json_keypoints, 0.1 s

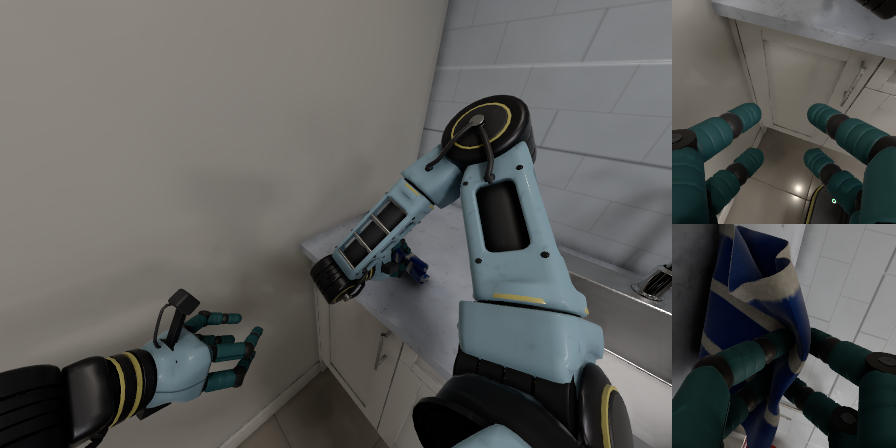R 341 -455 99, 2 -97 -24, 25 -22 94, 1, tips 18 0 129, 19 17 130, -19 2 129, -19 -15 129. L 369 -73 111, 27 -74 -62, -94 -34 0, 30, tips 19 23 131, 19 -23 131, -19 -23 131, -19 23 131. Camera 120 -59 453, 64 -55 -55, -65 -76 0
{"right": {"points": [339.4, -338.1, 127.7, 338.8, -452.4, 89.6, 344.0, -457.0, 109.0], "thumb": [18.5, 0.1, 128.9], "index": [18.6, 17.0, 129.7], "middle": [-18.6, 2.1, 129.5], "ring": [-18.6, -15.1, 129.5]}, "left": {"points": [336.6, 15.3, 185.0, 345.1, -81.8, 110.7, 392.1, -64.9, 110.8], "thumb": [18.6, 23.1, 130.9], "index": [18.6, -23.0, 130.9], "middle": [-18.6, -22.9, 131.1], "ring": [-18.6, 22.9, 131.1]}}

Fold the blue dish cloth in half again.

{"right": {"points": [340.8, -367.9, 167.7, 340.0, -482.0, 129.2, 345.1, -486.6, 147.9], "thumb": [18.6, 3.7, 127.1], "index": [18.6, 11.4, 127.5], "middle": [-18.6, -5.7, 125.6], "ring": [-18.6, -7.9, 127.0]}, "left": {"points": [336.7, 15.1, 185.1, 345.3, -81.8, 110.6, 392.3, -64.9, 110.7], "index": [18.6, -23.1, 130.9], "middle": [-18.6, -23.4, 131.1]}}
